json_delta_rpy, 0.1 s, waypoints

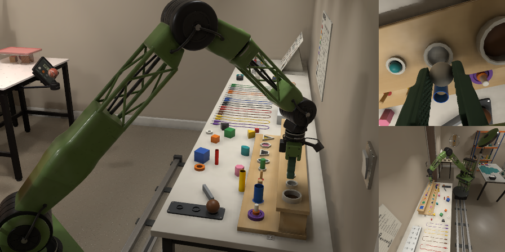R 854 -269 147, 0 0 -100, -79 -62 0, 26. Base. Camera -154 -983 826, 58 72 -38, 78 -63 0

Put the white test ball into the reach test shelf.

{"arm": {"position": {"x": 6.8, "y": -5.1, "z": -6.3}, "rotation": {"roll": -0.3, "pitch": -0.2, "yaw": 0.1}, "grip": 0.18}, "base": {"forward": 0.1, "left": 0.0, "turn_left": 0.0}}
